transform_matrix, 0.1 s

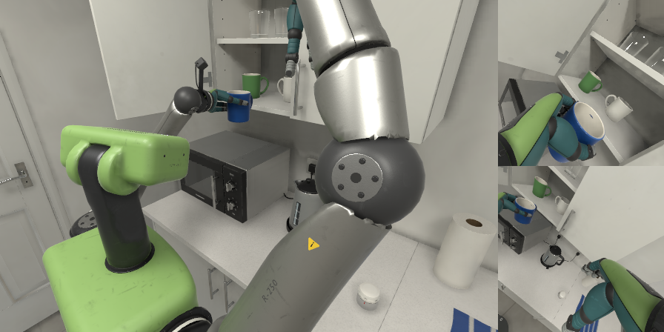R 376 -108 714, 0 0 -100, 98 21 0, 96, tips 15 -12 123, 21 106 124, 4 106 125, -13 107 122, -28 104 102. L 563 277 572, 90 -35 -26, -36 -93 0, 74, tips 15 -5 125, 21 -97 127, 4 -90 125, -13 -91 122, -27 -92 108. Camera -45 -402 758, 62 65 -43, 72 -69 -1
right matrix: -0.206 0.979 0.001 0.376 0.979 0.206 0.001 -0.108 0.000 0.001 -1.000 0.714; gripper: 0.096; thumb: 0.015 -0.012 0.123; index: 0.021 0.106 0.124; middle: 0.004 0.106 0.125; ring: -0.013 0.107 0.122; little: -0.028 0.104 0.102
left matrix: 0.244 -0.362 0.900 0.563 -0.091 -0.932 -0.350 0.277 0.966 0.003 -0.260 0.572; gripper: 0.074; thumb: 0.015 -0.005 0.125; index: 0.021 -0.097 0.127; middle: 0.004 -0.090 0.125; ring: -0.013 -0.091 0.122; little: -0.027 -0.092 0.108

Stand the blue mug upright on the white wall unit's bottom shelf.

right matrix: -0.206 0.979 0.001 0.375 0.979 0.206 0.001 -0.108 0.000 0.001 -1.000 0.714
left matrix: 0.245 -0.348 0.905 0.568 -0.088 -0.938 -0.336 0.283 0.966 0.003 -0.260 0.584; gripper: 0.059; thumb: 0.017 -0.033 0.122; index: 0.020 -0.088 0.129; middle: 0.004 -0.079 0.124; ring: -0.012 -0.089 0.122; little: -0.027 -0.093 0.107
